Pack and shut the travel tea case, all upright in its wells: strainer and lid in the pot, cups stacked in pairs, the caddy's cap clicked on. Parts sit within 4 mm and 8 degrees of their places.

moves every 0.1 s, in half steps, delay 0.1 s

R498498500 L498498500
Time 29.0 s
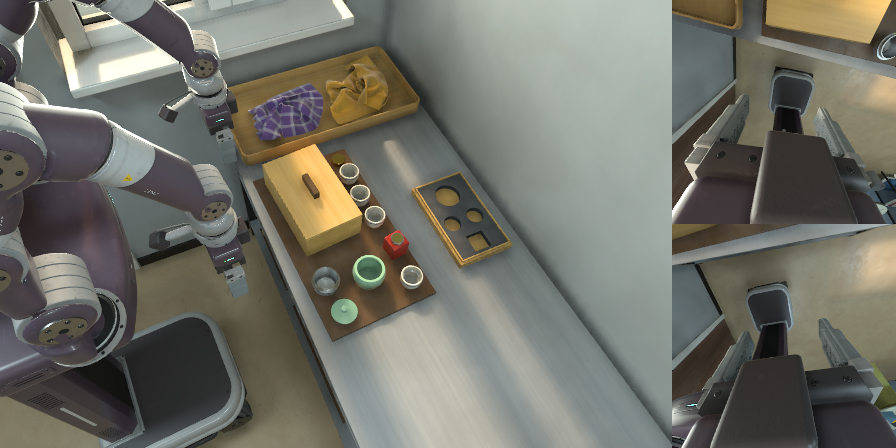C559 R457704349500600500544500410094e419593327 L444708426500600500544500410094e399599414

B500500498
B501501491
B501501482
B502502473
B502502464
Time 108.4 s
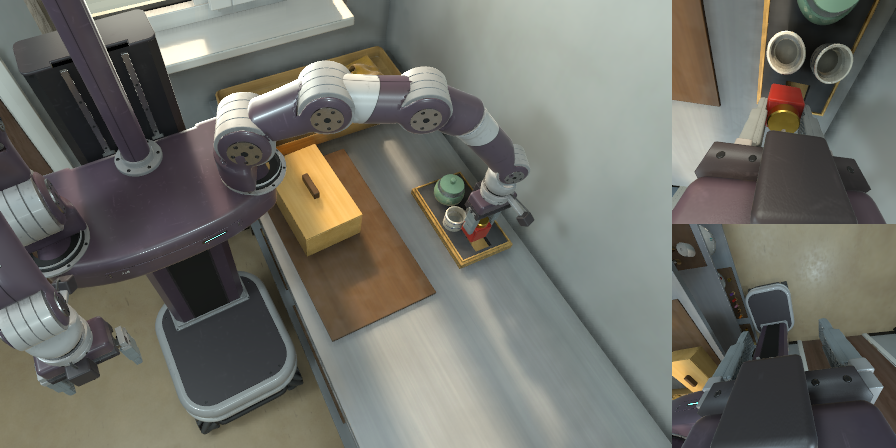C559 R412704304500600500411500454094e387595344 L594755405498600500591502541045e540653403

L510532501
L500524500
L498512500
L498504502
hold
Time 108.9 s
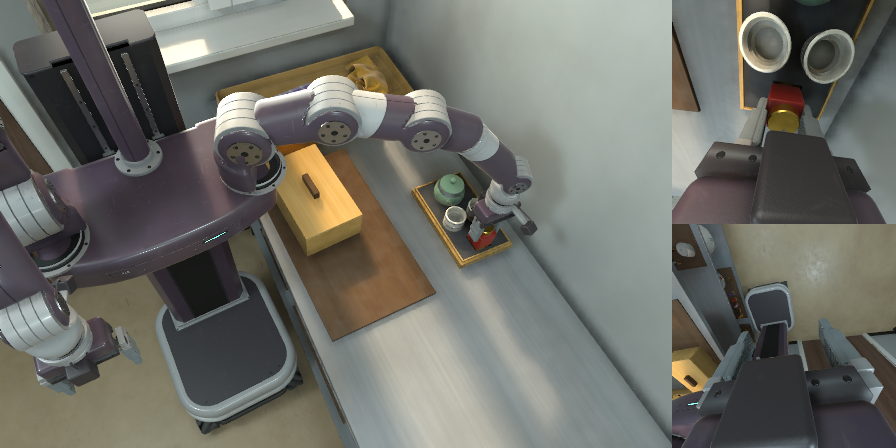C559 R412704304500600500411500454094e387595344 L598763405500600500592500540045e542663403

hold
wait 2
L498498500
L500500500500502500500
L500504500
L498506500
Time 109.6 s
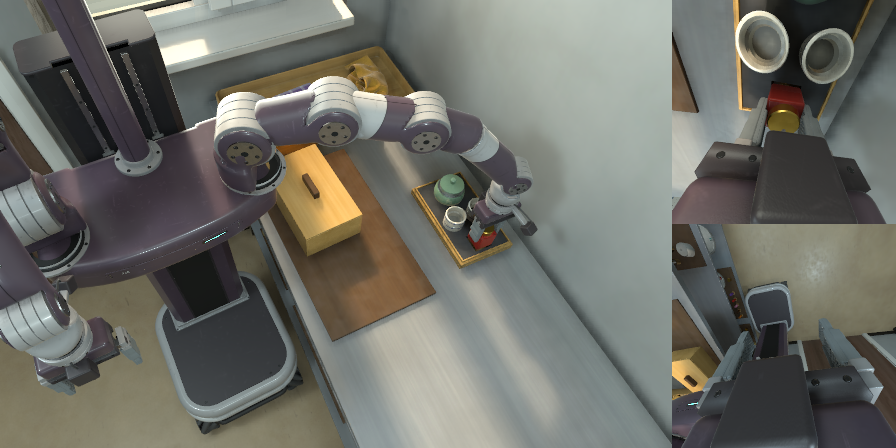C559 R412704304500600500411500454094e388595344 L598764405500600500592500539045e542664403

L498508500
L496508502
L496508502
L496508500
L496508500
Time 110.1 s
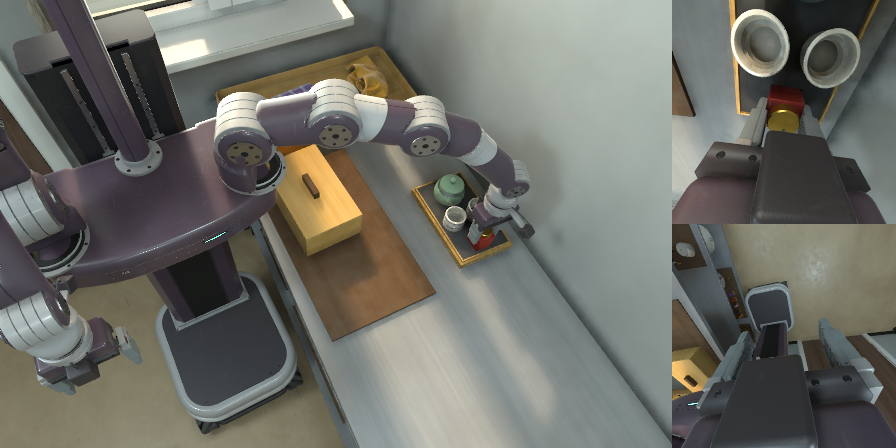C559 R412704304500600500411500454094e388595344 L598767405500600500592500539045e542667403

L498506500
L498504502
hold
hold
L498498500
hold
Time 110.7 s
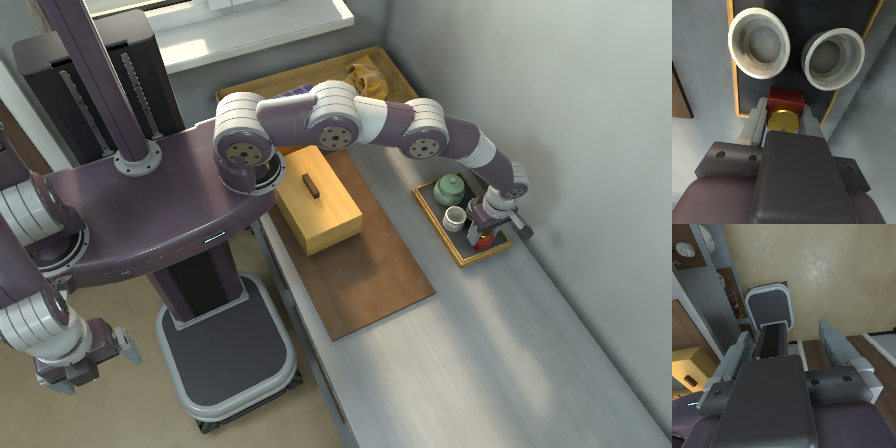C559 R412704304500600500411500454094e388595344 L598768405500600500592500539045e542669403

hold
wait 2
L498498500500500500514
L498498500500500500512
hold
hold
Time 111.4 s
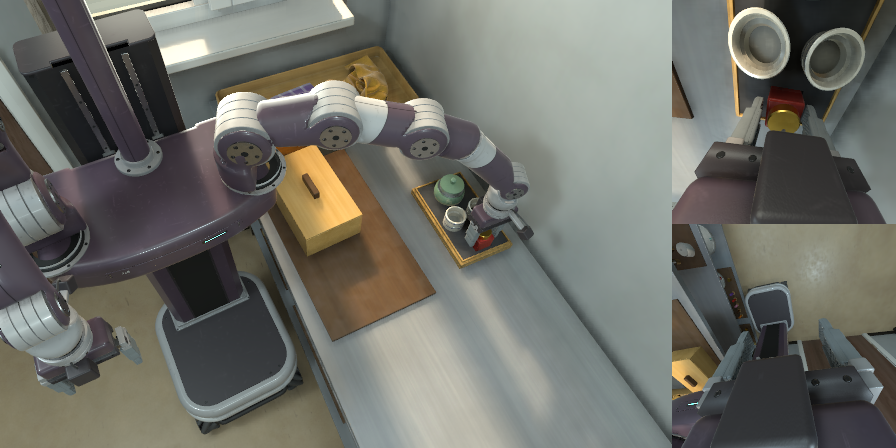C559 R412704304500600500411500454094e388595344 L598768405500600500592501539057e542669403

L498490502
L497474506
L491452505
L484428505
L469416507
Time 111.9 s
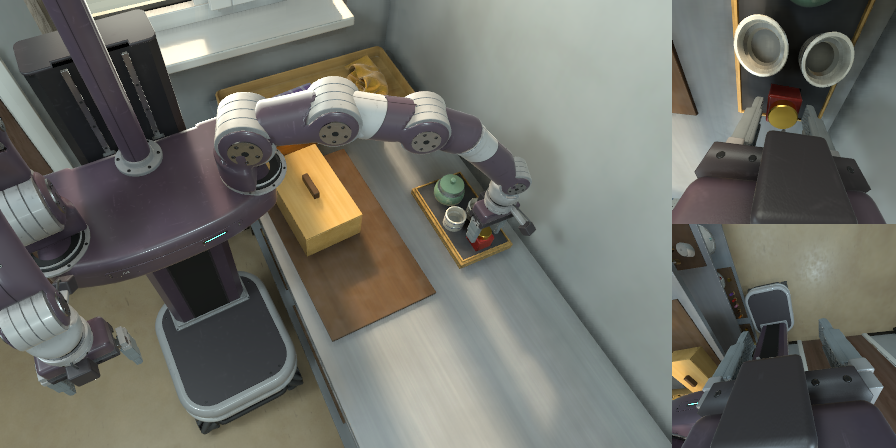C559 R412704304500600500411500454094e388595344 L597763406500600500592500539057e542663403

L447418513
L428426518500498502500
L412440520
L402456521500498502500
L396466523500498502500
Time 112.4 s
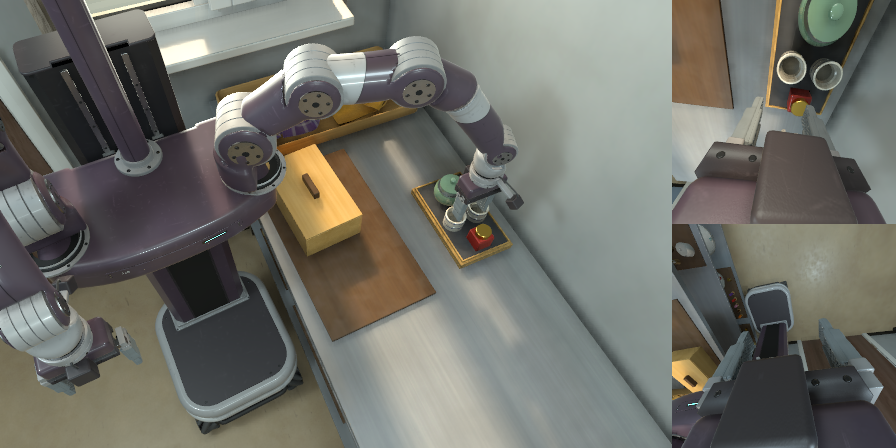C559 R412704304500600500411500454094e388595344 L585745409501600500592499540057e533636405

L395474525500496502500
L393484527
L393490527500498504500
L391494524500498504500
L390498522
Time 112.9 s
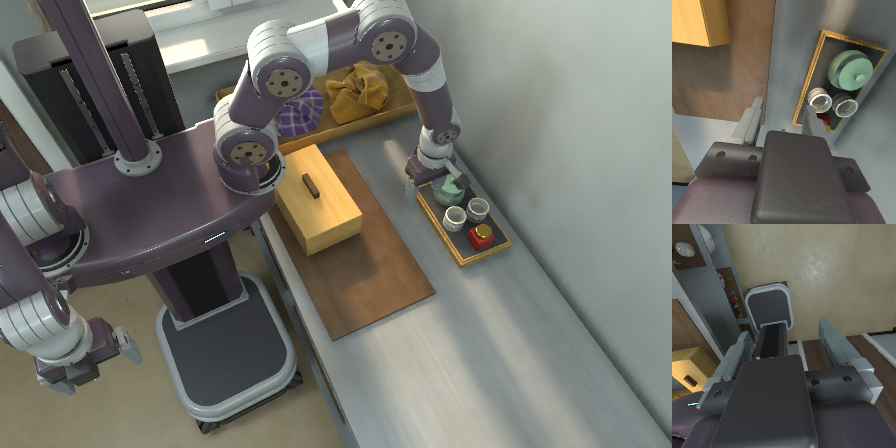C559 R412704304500600500411500454094e388595344 L554737416501600499591499542057e519620410

L392498522502496502500
L396498523
L393500527500498502500
L395498529500498502500
L395498527500496502500
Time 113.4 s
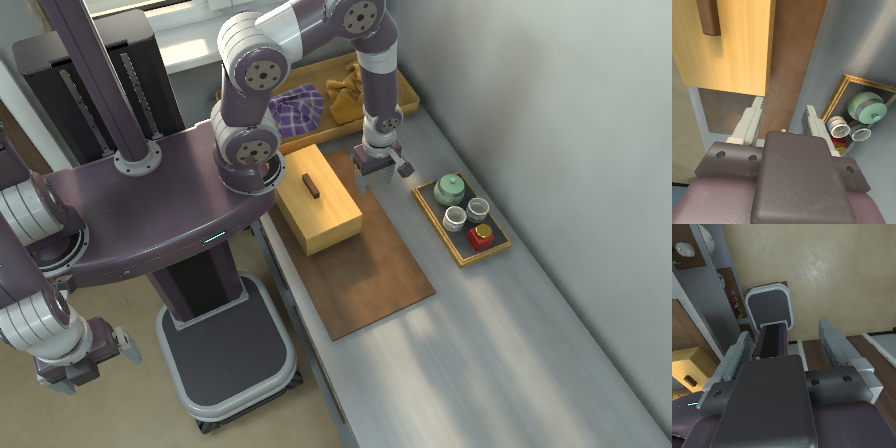C559 R412704304500600500411500454094e388595344 L526737423501600499590499544057e506613416

Re500498500 L393500525e441492527
Re500496500 L391502526502498502500e430498524
L402514521e454508538
L420532517500498502500e482526561
Re498502502 L449540513
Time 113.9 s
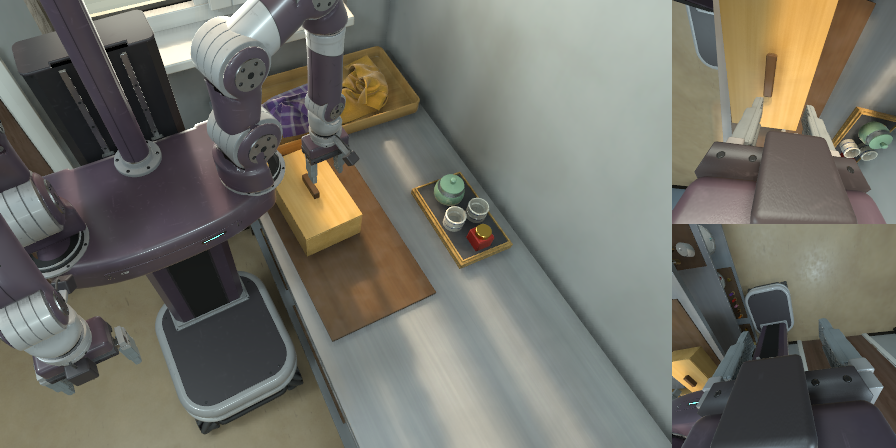C559 R412704304500600500411500454094e388595343 L498739430501600500589499546057e492612426

L475538506
L490530497
hold
hold
hold
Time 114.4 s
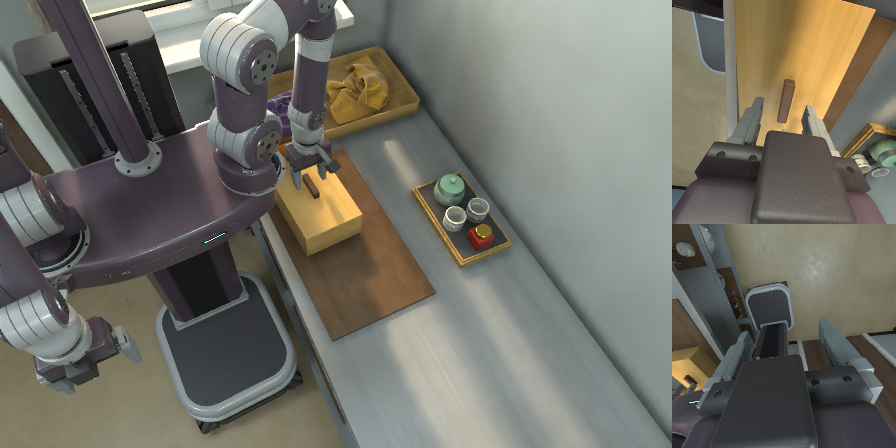C559 R412704304500600500411500454094e388595344 L491747432500600500588500547057e491620434

L498500500
L500508500500498500483
L502524502
L502532500
L500530500
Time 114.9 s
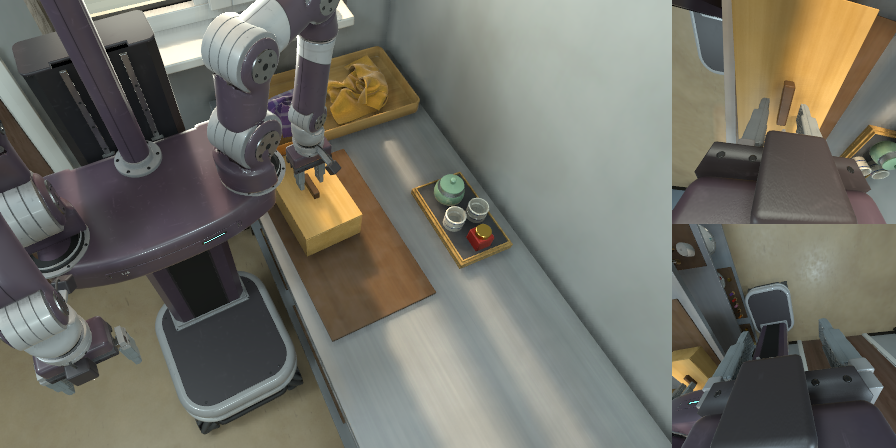C559 R412704304500600500411500454094e388595344 L491750432500600500588501548040e493623435

L498520498
L498508498
hold
hold
hold
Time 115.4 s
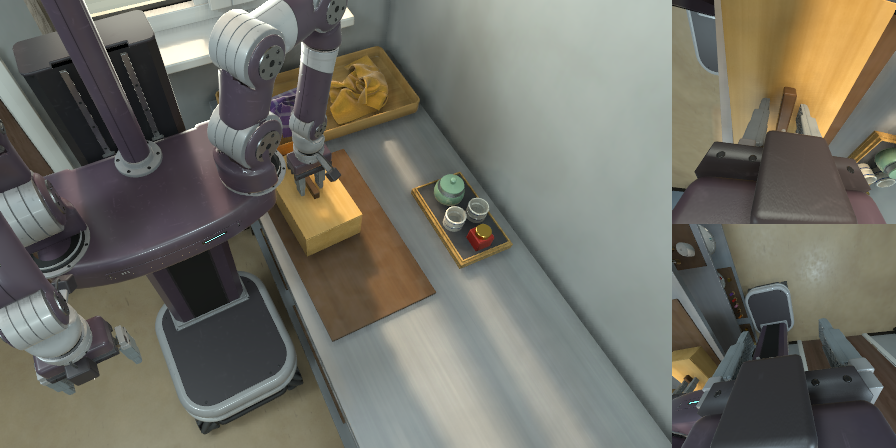C559 R412704304500600500411500454094e388595344 L491755432500600500588501548040e495628438

hold
L500498500
L502498500
hold
L500500498
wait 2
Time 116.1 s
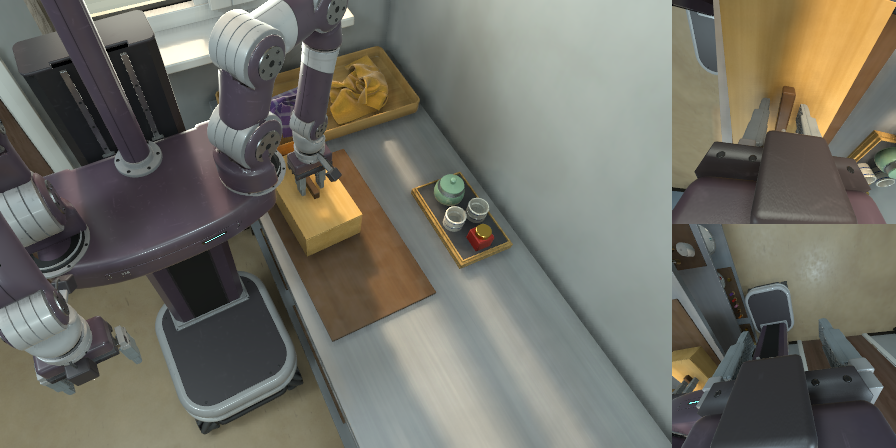C559 R412704304500600500411500454094e388595344 L491755432500600500588500547040e495628437

L498498500500500500466
hold
hold
hold
L500498498
L500484498
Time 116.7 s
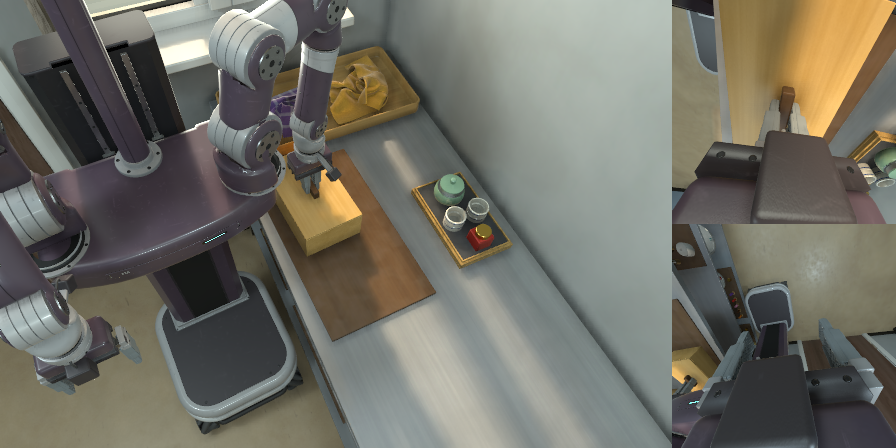C559 R412704304500600500411500454094e388595344 L491755432500600500588500547015e495628437

L504466498
L524450498
L550440500500502500500e510444457
Re500500500 L575446497e528452458
Re498508504 L591460492500502498500e545466468
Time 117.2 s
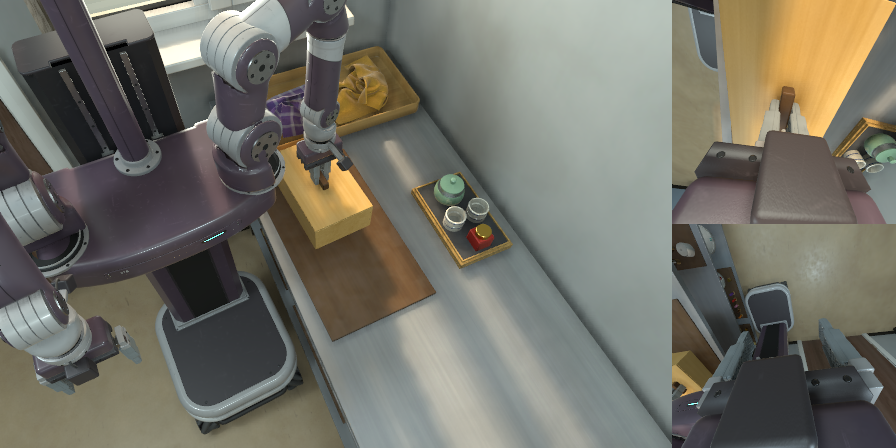C559 R412704304500600500411500454094e388595343 L497745432499600500588501547015e495618430

L599470491500504498500
L605472493
L607474492
L603478491500504498500
L603480493
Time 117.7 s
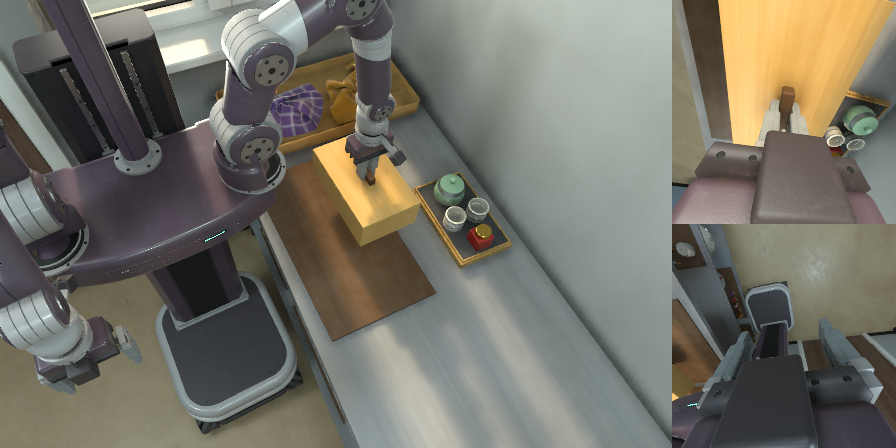C559 R412704304500600500411500454094e388595344 L527736429499600500589501545015e507612421

L605478495
L605476495500502496500
L605476491500504496500
L605474489
L607472490500502498500
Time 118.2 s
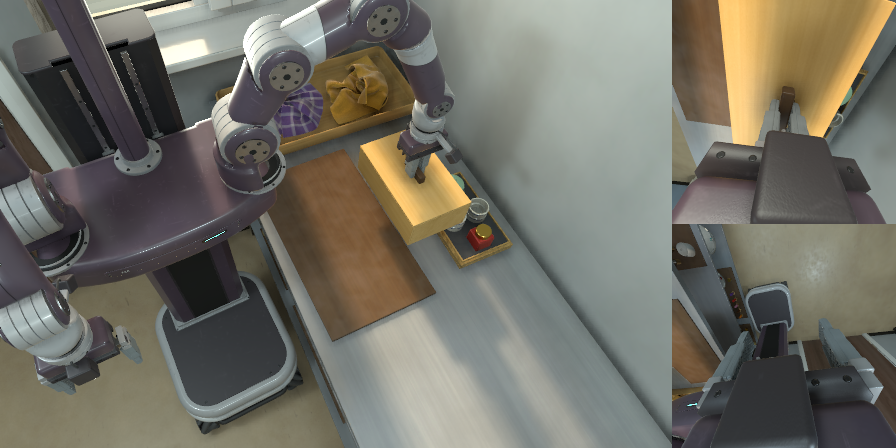C559 R412704304500600500411500454094e387595344 L555731427499600500590501543015e516615416

L607476492500504498500
L607482494
L603500495500502496500
L591522494500502496500
L560554497
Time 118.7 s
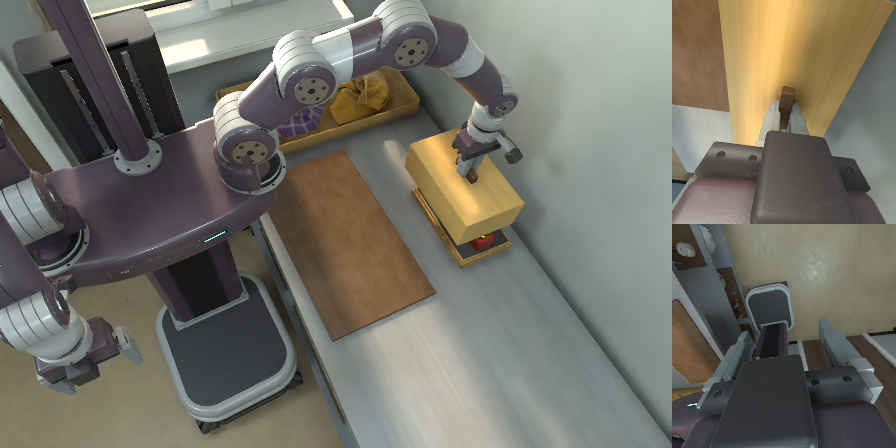C559 R412704304500600500411500454094e387595344 L584729425498600500591502541015e529626414

L524578502
L504570502
L496550502
L496534500
L498520502
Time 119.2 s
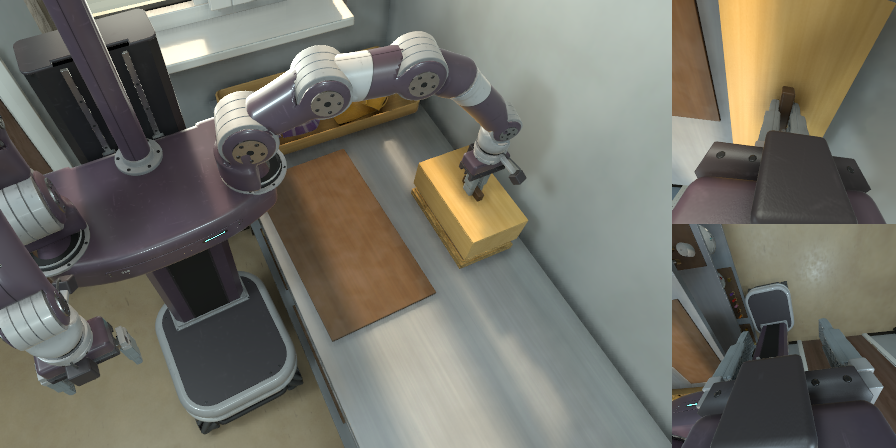C559 R412704304500600500411500454094e387595344 L589745425499600500591501541015e537643414

L498508502
hold
L498496500
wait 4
L496494500
hold
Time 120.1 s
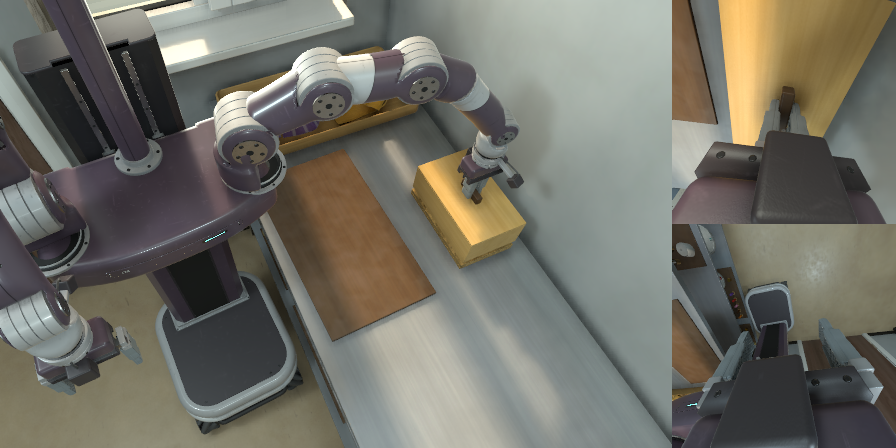C559 R412704304500600500411500454094e387595344 L589749425500600500591500541015e537646415

hold
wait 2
L496498500500502500500
L496500500
L496504500
L498506500
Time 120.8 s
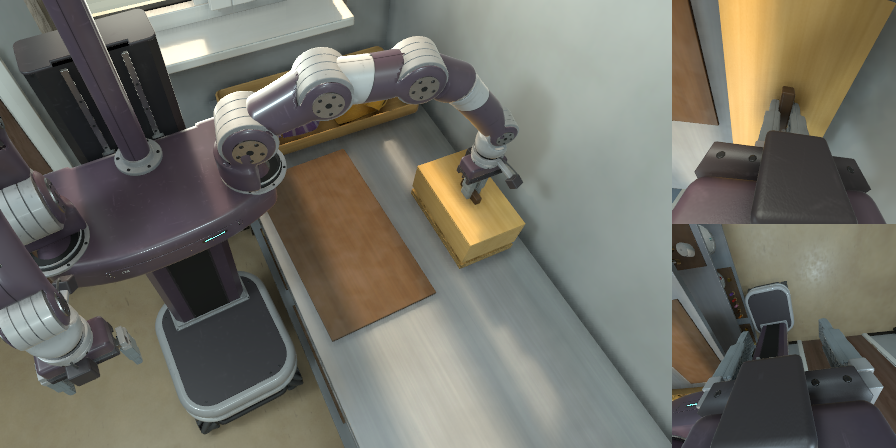C559 R412704304500600500411500454094e387595344 L589749425500600500592501540015e537646415

L498508500
L498512500
hold
L498508498
hold
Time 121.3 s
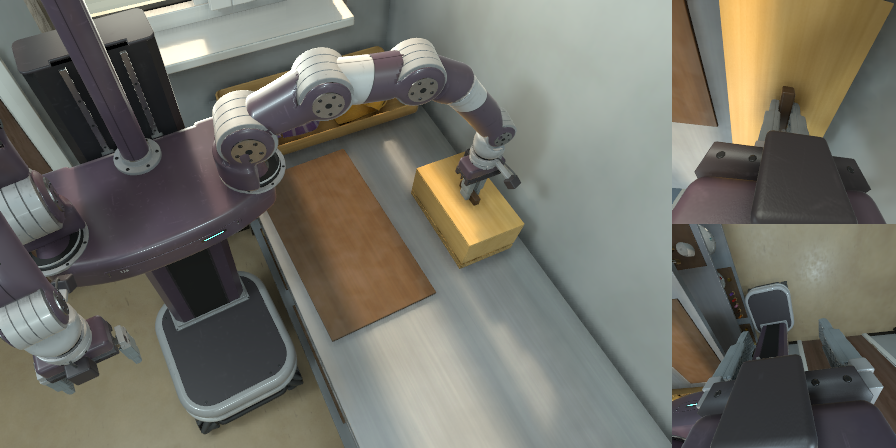C559 R412704304500600500411500454094e388595344 L589751426500600499592501540015e538647415

L498496498500500500500
hold
hold
hold
hold
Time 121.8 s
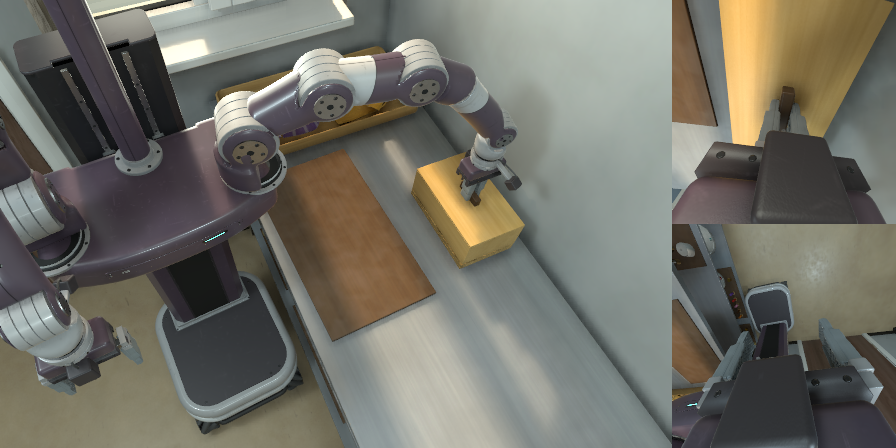C559 R412704304500600500411500454094e387596344 L589751425500600499592501540015e538647415

hold
L498496498502500500500
hold
L496494500
hold
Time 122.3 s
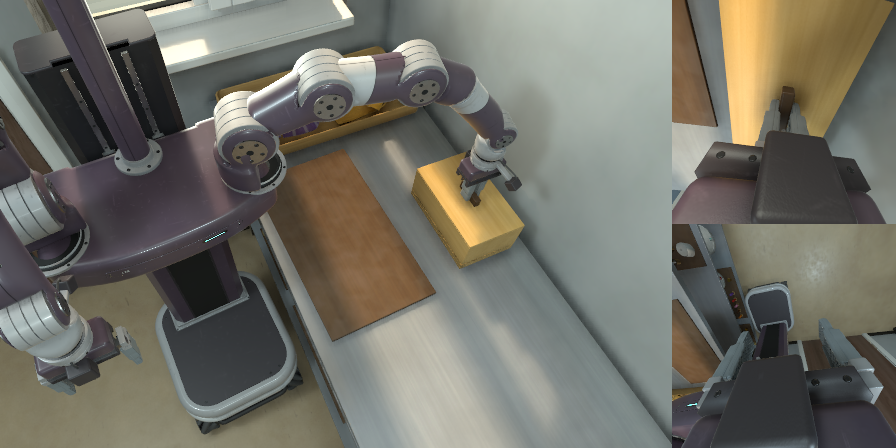C559 R412704304500600500411500454094e387595344 L589751425499600500592501540015e538647415

hold
L498502500
L498506500
L498504500
hold
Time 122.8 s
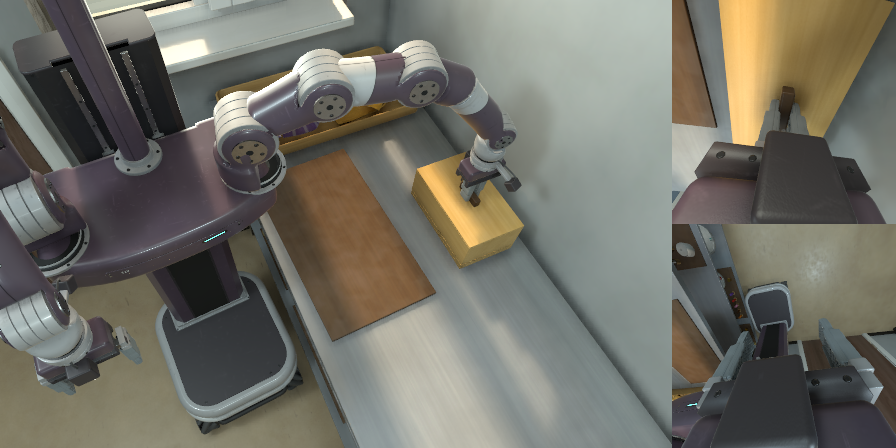C559 R412704304500600500411500454094e387595344 L589752425499600500592501540015e538648415

L496500500
hold
L498496500500500500500
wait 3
L498496502500500500518
L498498502
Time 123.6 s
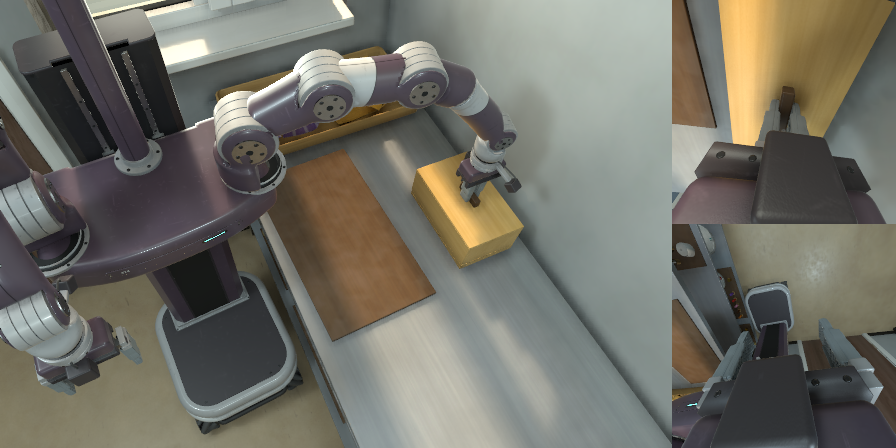C559 R412704304500600500411500454094e387595344 L589752425499600500592501540015e538648414

hold
hold
hold
L498488498
L496472498498498498500
L496454498
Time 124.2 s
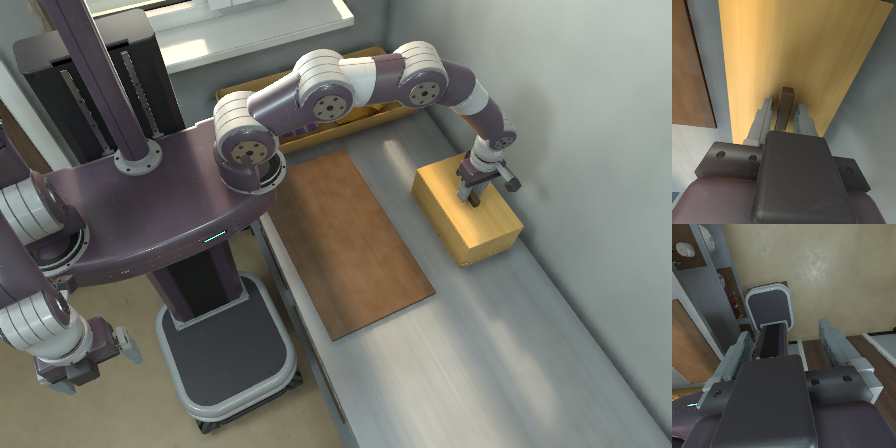C559 R412704304500600500411500454094e388595344 L589751425499600500592501540033e538647415

L492438495500500500500
L473436492
L441446487
L419462487
L409476486
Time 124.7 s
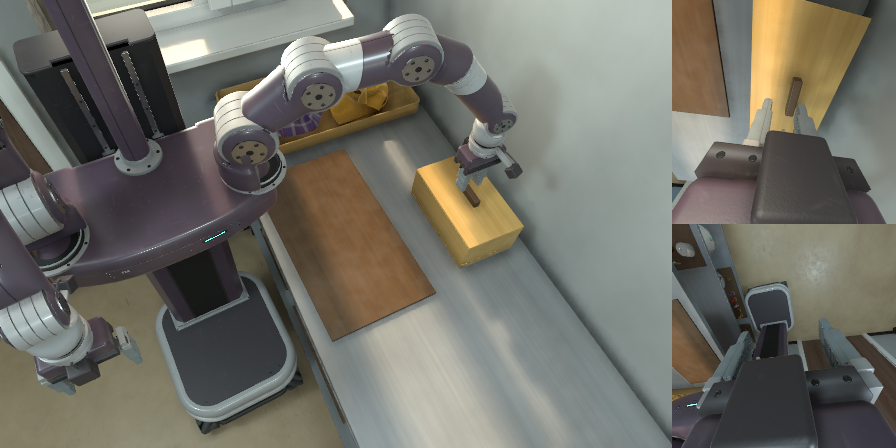C559 R412704304500600500411500454094e388595344 L585738424501600500591499541033e532632413

L415484486
L427484487
L443486489
L459488490
L474492494
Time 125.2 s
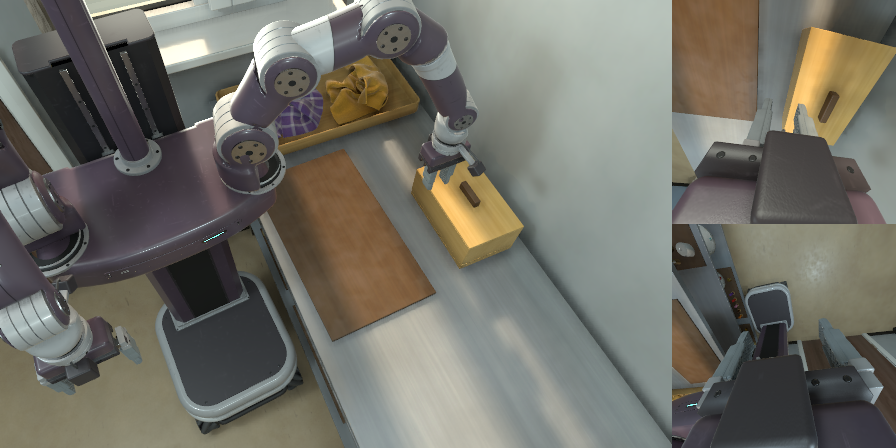C559 R412704304500600500411500454094e388595344 L563732420501600500591499541033e521618411

L488494497
hold
hold
hold
hold
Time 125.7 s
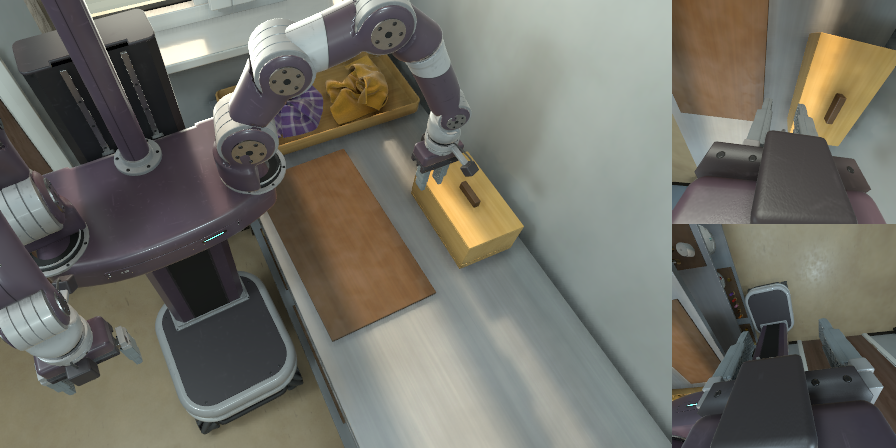C559 R412704304500600500411500454094e388595344 L559731419500600500591500541033e519617411

hold
hold
hold
hold
hold
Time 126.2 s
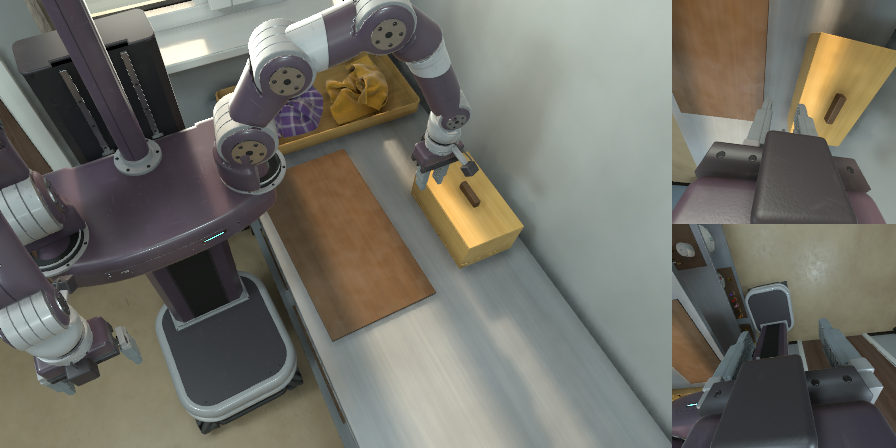C559 R412704304500600500411500454094e388595344 L559731419500600500591500541033e519617411

hold
hold
hold
hold
hold
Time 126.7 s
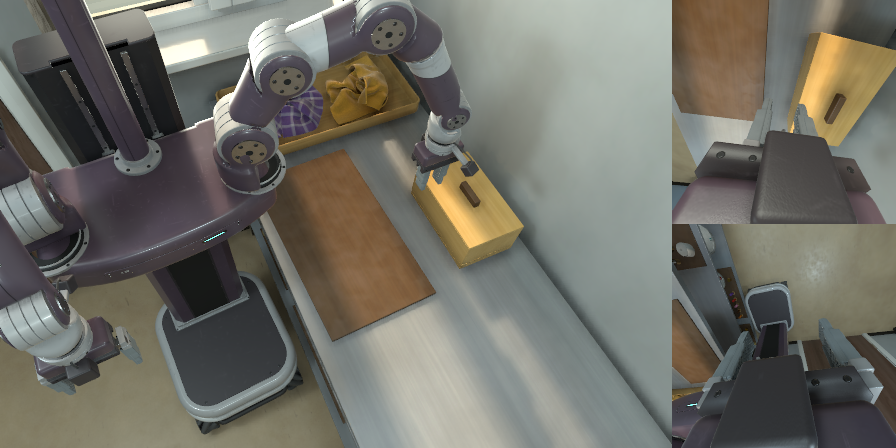C559 R412704304500600500411500454094e388595344 L560731419500600500591500541033e519617411

done
